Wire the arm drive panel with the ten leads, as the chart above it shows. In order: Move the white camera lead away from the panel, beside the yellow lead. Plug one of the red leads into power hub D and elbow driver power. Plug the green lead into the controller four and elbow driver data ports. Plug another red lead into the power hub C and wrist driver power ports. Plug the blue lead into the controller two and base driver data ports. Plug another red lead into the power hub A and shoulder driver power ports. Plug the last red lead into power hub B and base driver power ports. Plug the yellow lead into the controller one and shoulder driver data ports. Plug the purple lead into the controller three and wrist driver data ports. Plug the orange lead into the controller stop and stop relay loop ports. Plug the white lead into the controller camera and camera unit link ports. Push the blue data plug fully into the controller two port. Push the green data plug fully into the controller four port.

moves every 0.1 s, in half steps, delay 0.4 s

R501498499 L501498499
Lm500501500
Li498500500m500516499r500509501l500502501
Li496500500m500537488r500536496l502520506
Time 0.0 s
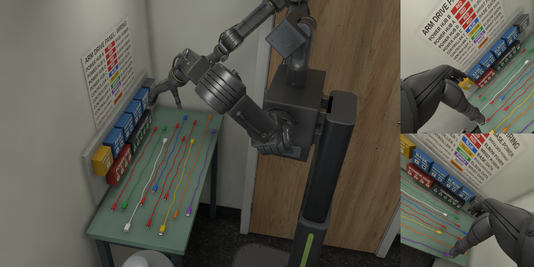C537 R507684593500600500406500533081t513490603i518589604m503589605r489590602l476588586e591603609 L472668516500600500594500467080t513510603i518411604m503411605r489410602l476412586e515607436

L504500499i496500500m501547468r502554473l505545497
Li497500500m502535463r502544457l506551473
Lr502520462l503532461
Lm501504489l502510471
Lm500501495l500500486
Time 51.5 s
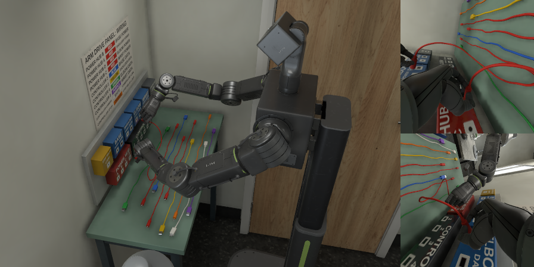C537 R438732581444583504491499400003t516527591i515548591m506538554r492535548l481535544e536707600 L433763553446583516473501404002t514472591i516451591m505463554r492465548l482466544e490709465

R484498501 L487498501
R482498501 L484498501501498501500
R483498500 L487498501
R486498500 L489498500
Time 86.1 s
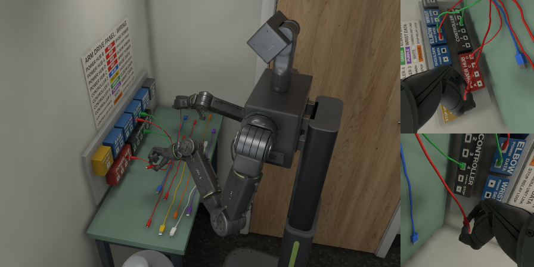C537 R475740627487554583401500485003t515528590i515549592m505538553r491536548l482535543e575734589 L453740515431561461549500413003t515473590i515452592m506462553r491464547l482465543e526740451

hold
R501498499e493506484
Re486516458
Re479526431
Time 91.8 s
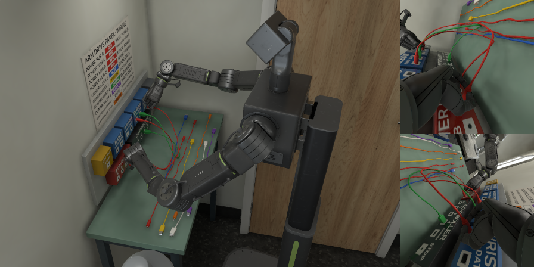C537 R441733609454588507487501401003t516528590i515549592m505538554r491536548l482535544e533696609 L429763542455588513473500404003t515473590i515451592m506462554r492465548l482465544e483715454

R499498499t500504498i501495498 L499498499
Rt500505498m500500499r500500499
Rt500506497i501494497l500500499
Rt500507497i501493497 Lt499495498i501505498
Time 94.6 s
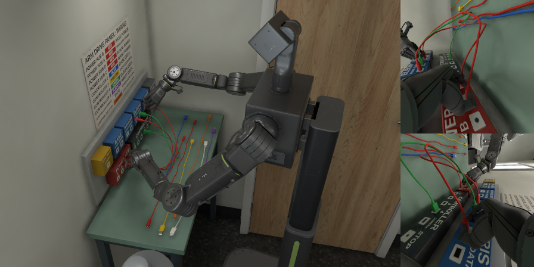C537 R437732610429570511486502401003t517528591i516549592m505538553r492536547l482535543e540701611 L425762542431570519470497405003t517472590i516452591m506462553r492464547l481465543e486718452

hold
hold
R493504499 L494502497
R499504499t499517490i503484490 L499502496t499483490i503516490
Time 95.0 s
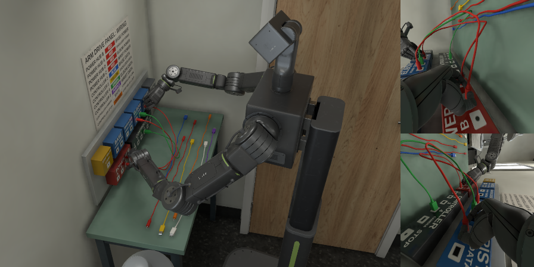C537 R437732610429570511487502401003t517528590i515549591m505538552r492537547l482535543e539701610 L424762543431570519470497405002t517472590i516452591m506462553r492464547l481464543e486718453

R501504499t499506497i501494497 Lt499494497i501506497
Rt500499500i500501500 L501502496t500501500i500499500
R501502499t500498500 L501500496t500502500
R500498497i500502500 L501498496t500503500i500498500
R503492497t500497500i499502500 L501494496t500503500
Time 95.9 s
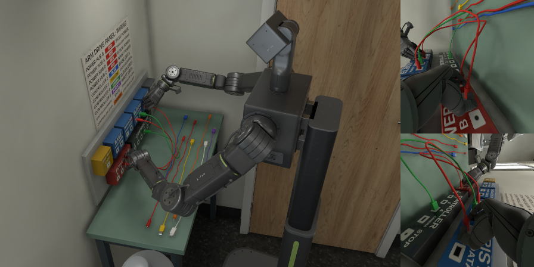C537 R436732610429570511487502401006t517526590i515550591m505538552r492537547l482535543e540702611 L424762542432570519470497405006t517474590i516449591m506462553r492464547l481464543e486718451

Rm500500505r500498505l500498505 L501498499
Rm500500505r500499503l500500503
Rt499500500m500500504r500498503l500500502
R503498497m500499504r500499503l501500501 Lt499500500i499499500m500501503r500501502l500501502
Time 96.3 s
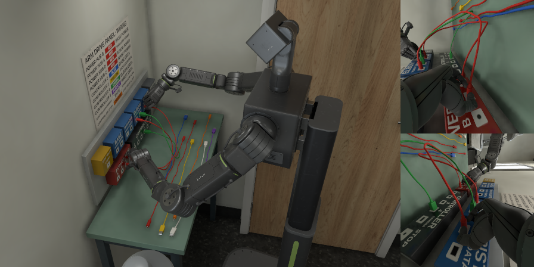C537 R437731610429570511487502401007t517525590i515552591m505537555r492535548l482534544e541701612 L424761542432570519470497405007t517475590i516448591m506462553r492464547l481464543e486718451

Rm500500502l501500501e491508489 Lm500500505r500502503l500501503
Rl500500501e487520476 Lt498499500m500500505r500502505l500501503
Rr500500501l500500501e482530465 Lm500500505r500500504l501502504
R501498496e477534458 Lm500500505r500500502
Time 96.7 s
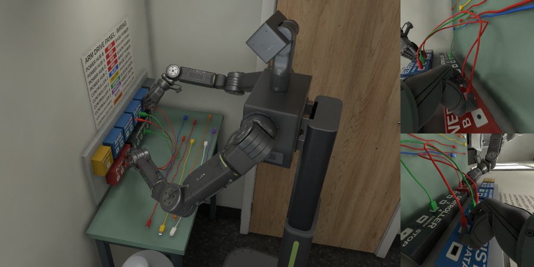C537 R437731610429570511487502401006t515526590i515553591m505537561r492533553l482533548e541701612 L424761542432570519470497405007t517475590i515448591m506463553r492464547l481465543e486718451

Rr500501501e477532458 Lt499500500m500501504r500500502l500500502
Lm500500502l500500501
Lr500500502l500500501
Rl500499501
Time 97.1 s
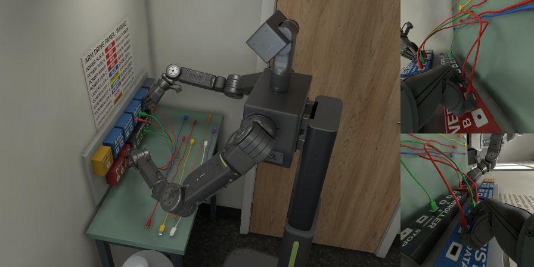C537 R437731610429570511487502401006t515526590i515553591m505537562r492533555l482533549e540704609 L424761542432570519470497405006t515474590i515447591m506463559r492466552l482467547e486718451

Lr500500502l500500501
hold
hold
R511490497 L508492497l501500501
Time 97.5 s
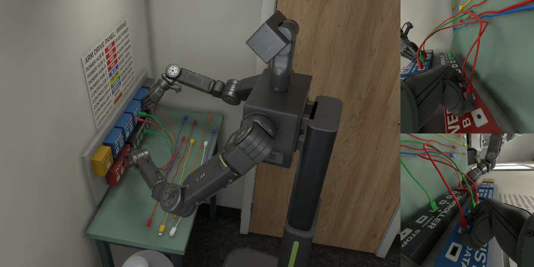C537 R437731610429570511487502401006t515526590i515553591m505537562r492534555l482533550e538708604 L424761542432570519470497405006t515474590i515447591m506463562r492466554l482467549e486718451

R521480496 L518484496503500500500
R538466493497500500500e535498530 L533470493
R551456491497504500500e554494545 L545458491504498499500
R557464494497516500500e568500545 L565452489506490500500
R557476497497530500500 L581450487504480501500
R554486497499540501500 L590450486503470503500
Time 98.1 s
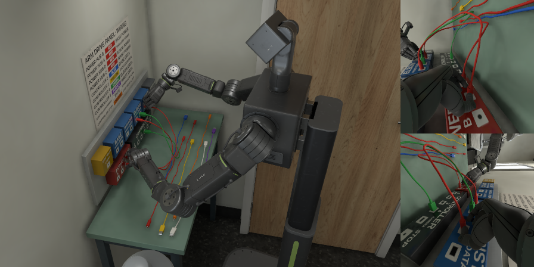C537 R438730609429570511486502401006t515526590i515553591m505537562r492534555l482532550e539708604 L425760542432570519470497405006t515474590i515447591m506463562r492466556l482467550e486718450

R551490500500546503500 L589450484501462504500
R549490499500548503500 L571456483501456504500
R549492501500550503500 L549464484501454504500
R548492500500550503500 L533472487500452503500
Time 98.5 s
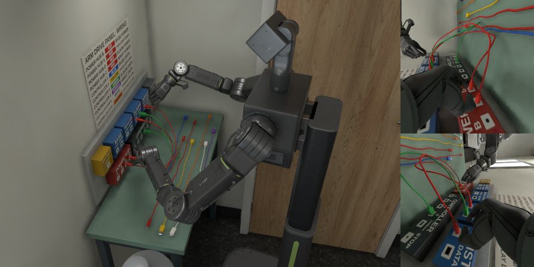C537 R445724609431570516479501402006t515526590i515553591m505537562r492534555l482532550e549709611 L434754541431570518474499404006t515474590i515447591m506463562r492466556l482467550e491721445

R547494501500550503500 L524476490501452501500
R547494501500550503500 L520478491500454500500
R545494503501548501500 L520478491500456500500
R541494501501542501500 L518482493499462501500
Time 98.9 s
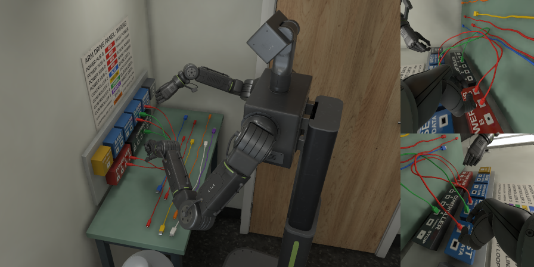C537 R454723610437570535452501412006t515526590i515553591m505537562r492534555l482532550e563713613 L446746538427569502497500400006t515474590i515447591m506463562r492466556l482467550e503731447

R534494500501536501500 L514484494499468501500
R525496500501528501500 L513490496499476501500
R518496501501522501500 L507492496500482500500
R511498500 L506496497500488500500
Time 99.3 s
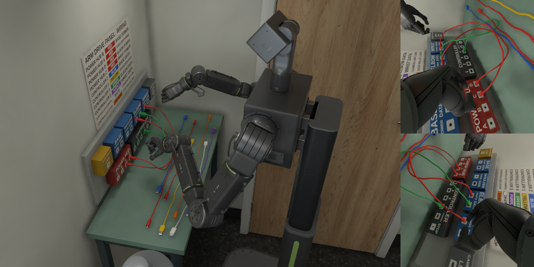C537 R461722611447569549433501426006t515526590i515553591m505537562r492534555l482532550e568716612 L449743536429569486519500402006t515474590i515447591m506463562r492466556l482467550e508734453

L503496497
hold
hold
hold
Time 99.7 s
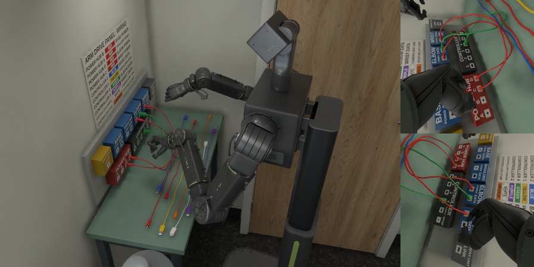C537 R466722612455568558421500439006t515526590i515553591m505537562r492534555l482532550e570718610 L451742535431568476533500406006t515474590i515447591m506463562r492466556l482467550e511736458

hold
B499500501
B494497511
B484493528
B474488544
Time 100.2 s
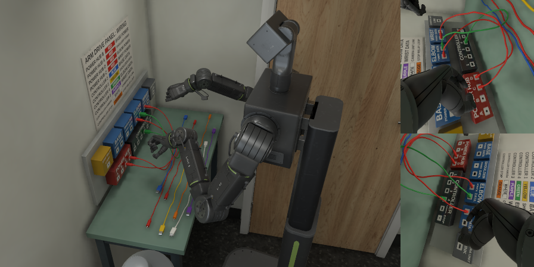C537 R466722612457568559419500441006t515526590i515553591m505537562r492534555l482532550e570719610 L451741535432568474536500407006t515474590i515447591m506463562r492466556l482467550e512736459

B470486551
B472487547
B480492534
hold
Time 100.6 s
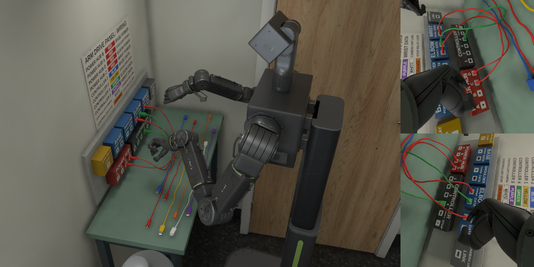C537 R464722606454568557423500437006t515526590i515553591m505537562r492534555l482532550e570719610 L453742529434569470541499409006t515474590i515447591m506463562r492466556l482467550e517736457

hold
hold
hold
hold
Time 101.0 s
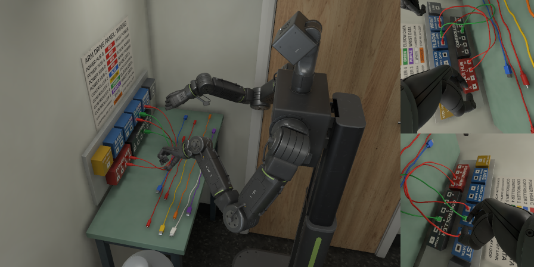C537 R466721593447568551431500428006t515526590i515553591m505537562r492534555l482532550e567719608 L464741515437568462551500414006t515474590i515447591m506463562r492466556l482467550e536736450

hold
hold
hold
hold
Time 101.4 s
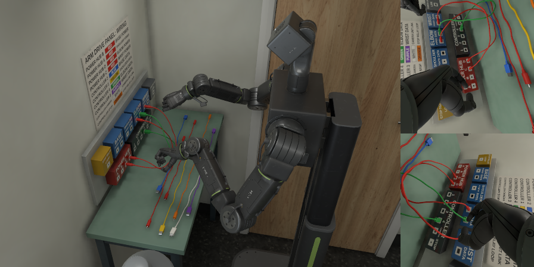C537 R464722593448568551431500428006t515526590i515553591m505537562r492534555l482532550e567719609 L461742515438569462551499414006t515474590i515447591m506463562r492466556l482467550e535736451

hold
hold
hold
Re494516480
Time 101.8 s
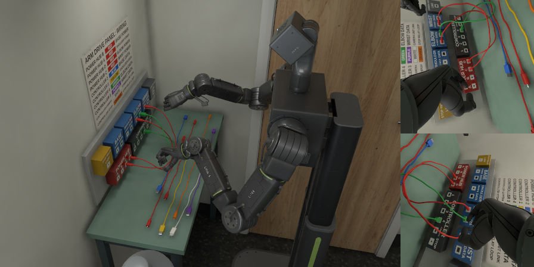C537 R464722593447568551430500428006t515526590i515553591m505537562r492534555l482532550e567719609 L462741515438568462551499414006t515474590i515447591m506463562r492466556l482467550e535736451

R500498497e490538451
Re483558421
Re479564400
Re473562388
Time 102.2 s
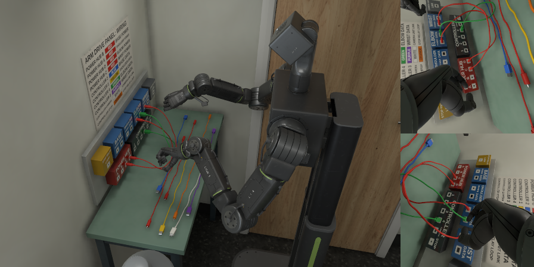C537 R465722593447568551431500428006t515526590i515553591m505537562r492534555l482532550e567719608 L462741515438568462551500414006t515474590i515447591m506463562r492466556l482467550e535736451

Re469554378
Re466544381
Re473528411
hold
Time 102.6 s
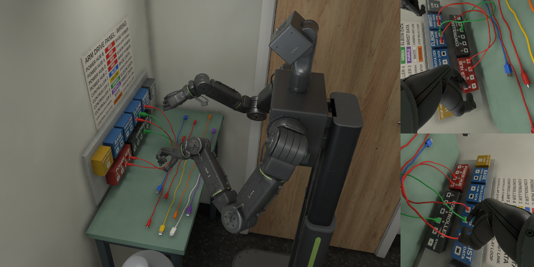C537 R464722593447568551431500428006t515526590i515553591m505537562r492534555l482532550e565728595 L462741515438568462551499414006t515474590i515447591m506463562r492466556l482467550e535736451

hold
R503498500
hold
hold
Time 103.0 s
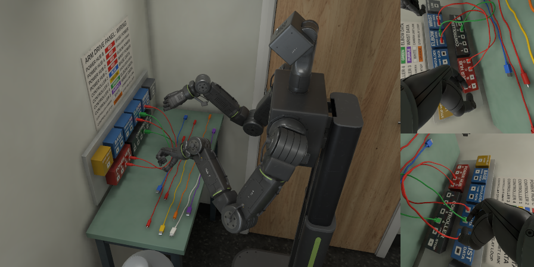C537 R464722593447568550431500428006t515526590i515553591m505537562r492534555l482532550e561733582 L462741515438568462551499414006t515474590i515447591m506463562r492466556l482467550e535736451

hold
R506506511500504500500t499496500i499505500e510498516 L500502506t500504500i500495500
R511512528500510500500e523496534 L501504516500502500500
R518522552500518500500e537492554 L501510527500504500500
R523530574500524500500i500501500e544492552 L501514538500506500500
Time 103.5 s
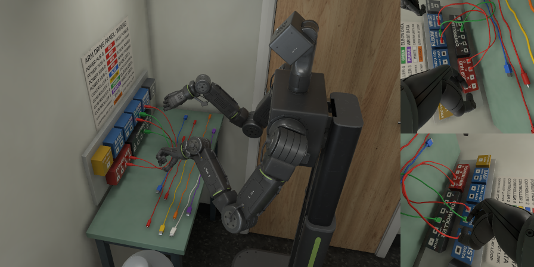C537 R464722593447568551431500428006t515526590i515553591m505537562r492534555l482532550e560734579 L462741515438568462551500414006t515474590i515447591m506463562r492466556l482467550e535736451

R528538596500532500500e545498537 L501518549501508501500
R533546614500538500500e542502520 L500522557501508501500
R538552626501542501500e537506508 L497532551501504501500
R541554629501544501500e531506503 L494540542501498501500
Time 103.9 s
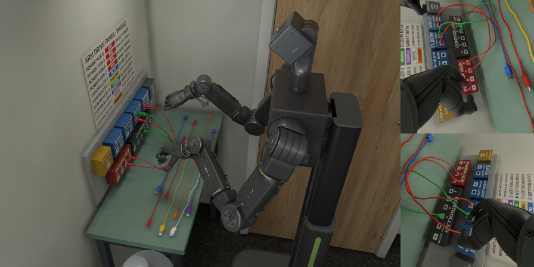C537 R466724598451568554426500432013t514522590i514557592m505537562r492534555l482532550e563734583 L462742517437568463550499414012t514478590i515443591m506463562r492466556l482467550e535736452

R541556631503544500500e524504501 L493548524501490501500
R541556631501544499500e513502501 L490552507501482501500
R541554631501546499500 L490554496500478500500
R540556630500546500500 L489554489500476500500
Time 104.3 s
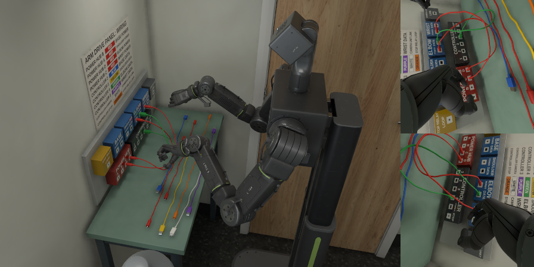C537 R472733619464568563413500451013t514522590i514557592m505537562r492534555l482532550e571734588 L461747527436568465548500412012t515478590i515442591m506463562r492466556l482467550e535736458

R533568620501544501500 L490552487500476500500
R521584606503540500500 L491552486500476500500
R507598581503532500500 L493550487500476500500e496496518
R493604555503524500500 L493546487500478500500e484492513
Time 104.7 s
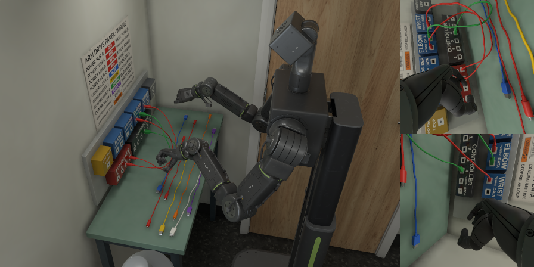C537 R478740638478568569405500470013t514522590i514557592m505537562r492534555l482532550e573734589 L460755527439568459556500417012t515478590i515442591m506463562r492466556l482467550e536736462

R487598535500518500500 L491540489501480501500e483492509
R486584523500514500500 L493532490501484501500
R490562513 L496522493
R492540506 L499514496500494500500e487494504
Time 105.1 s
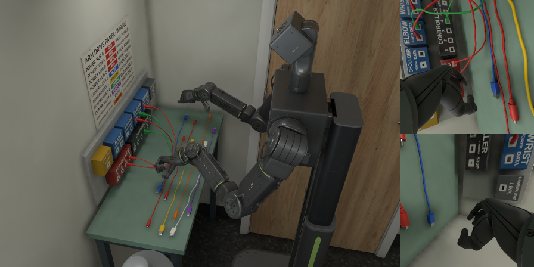C537 R481754655493568573400500490013t514522590i514557592m505537562r492534555l482532550e570733589 L458763526445568451566500425012t515478590i515442591m506463562r492466556l482467550e537736465

R496522501 L501506496500496500500e487494501
hold
hold
hold
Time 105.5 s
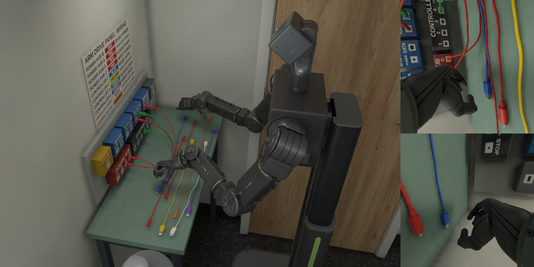C537 R479767659498568573400500498013t514522590i514557592m505537562r492534555l482532550e565733587 L457768524449568447572501431012t515478590i515442591m506463562r492466556l482467550e536735467

hold
hold
hold
R501502496 L500504497500496500500t499502500i499499500
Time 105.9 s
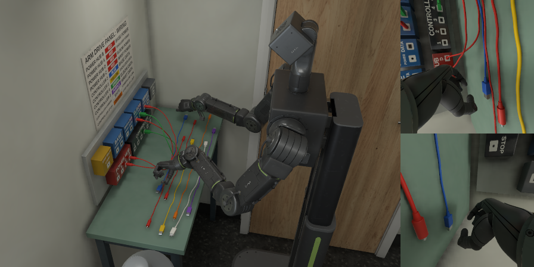C537 R479769659498568573400500498013t514522590i514557592m505537562r492534555l482532550e563732587 L457769524450568447573500432012t515478590i515442591m506463562r492466556l482467550e534734467

R501508496 L499508499500492500500e489492509
R501516496501502499500 L499512499500488500500t500501500e483490514
R501522496 L497516500501484499500e480486520
R500526494 L497520500501480499500e480484525
R500528494 L496522499501478499500e482482533
R501530496 L497524500500478500500e482482533
R501526496 L499524499500482500500e483482531
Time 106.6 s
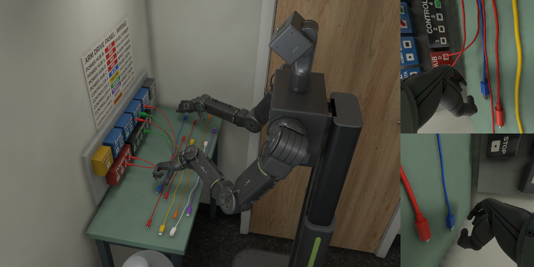C537 R479771659499568573400500498013t514522590i514557592m505537562r492534555l482532550e563732586 L457771524453568444577500436014t514479590i514441591m506463562r492466556l482467550e532733468

R503522497 L500526500500486500500e484486524
R503516497 L501526499e486488514
R503512497 L501524499e486490509
R501508499 L500518497e487490504
